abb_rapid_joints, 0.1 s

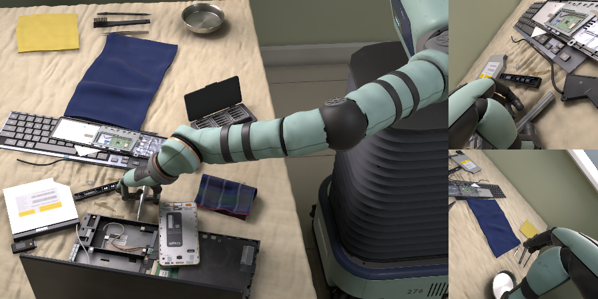R joints 129 77 -64 125 131 -116 117, 467 -145 291, 0 0 -100, 100 0 0, 81, tips 13 -10 103, 18 89 104, 3 90 105. L joints 101 60 -101 59 114 -38 19, 750 315 -3, 0 0 -100, -98 19 0, 11, tips 14 -23 91, 15 -56 91, 5 -37 62. Torso joints 107. Camera 725 1306 1171, -10 -69 -72, -99 11 3
T_ROB_R: MoveAbsJ [128.6,76.7,-64.4,125.3,130.9,-116.1,117.2], vmax, fine, tool0;
T_ROB_R: g_MoveTo 80.6;
T_ROB_R: Set_thumb [12.6,-10.3,103.3];
T_ROB_R: Set_index [17.8,89.0,104.3];
T_ROB_R: Set_middle [3.4,89.6,105.3];
T_ROB_L: MoveAbsJ [101.5,59.8,-100.9,58.6,113.9,-37.5,19.0], vmax, fine, tool0;
T_ROB_L: g_MoveTo 11.3;
T_ROB_L: Set_thumb [14.3,-22.6,90.5];
T_ROB_L: Set_index [14.5,-56.4,91.0];
T_ROB_L: Set_middle [5.4,-36.5,62.2];
Set_torso [106.8];

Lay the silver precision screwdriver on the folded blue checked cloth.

T_ROB_R: MoveAbsJ [128.6,76.6,-64.4,125.2,130.9,-116.2,117.1], vmax, fine, tool0;
T_ROB_L: MoveAbsJ [101.4,59.8,-100.9,58.4,113.9,-37.5,18.9], vmax, fine, tool0;
T_ROB_L: g_MoveTo 6.9;
T_ROB_L: Set_thumb [14.3,-27.6,90.5];
T_ROB_L: Set_index [14.5,-52.3,92.0];
T_ROB_L: Set_middle [5.4,-36.6,62.4];
